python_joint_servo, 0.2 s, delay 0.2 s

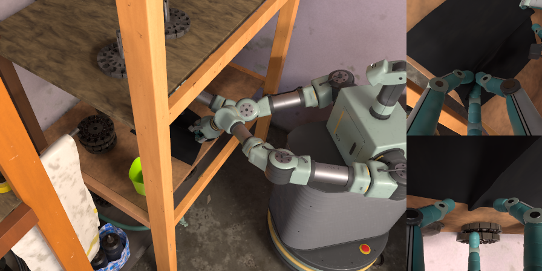R joints 72 1 50 45 109 80 98, 748 -458 615, 46 -32 -82, 83 48 28, 65, tips 0 -40 147, 35 20 146, -35 20 146. L joints 91 -14 -96 59 -118 64 9, 580 -262 645, 34 -43 -84, 52 -66 54, 4, tips 0 10 148, 10 -3 147, -8 -3 147. Torso joints 43. Camera 817 760 1920, -15 -61 -77, -98 21 3
right.servo_j([1.262, 0.015, 0.872, 0.777, 1.900, 1.398, 1.708])
right.gripper.move(0.065)
right.move_thumb(0.000, -0.040, 0.147)
right.move_index(0.035, 0.020, 0.146)
right.move_middle(-0.035, 0.020, 0.146)
left.servo_j([1.582, -0.253, -1.672, 1.022, -2.058, 1.120, 0.148])
left.gripper.move(0.004)
left.move_thumb(0.000, 0.010, 0.148)
left.move_index(0.010, -0.003, 0.147)
left.move_middle(-0.008, -0.003, 0.147)
torso.move(0.043)

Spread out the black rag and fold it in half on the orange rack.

right.servo_j([1.244, 0.021, 0.877, 0.751, 1.910, 1.359, 1.745])
right.gripper.move(0.064)
right.move_thumb(0.000, -0.041, 0.147)
left.servo_j([1.582, -0.254, -1.672, 1.020, -2.057, 1.120, 0.147])
left.gripper.move(0.024)
left.move_thumb(0.000, -0.015, 0.131)
left.move_index(-0.018, 0.010, 0.125)
left.move_middle(0.021, 0.013, 0.123)
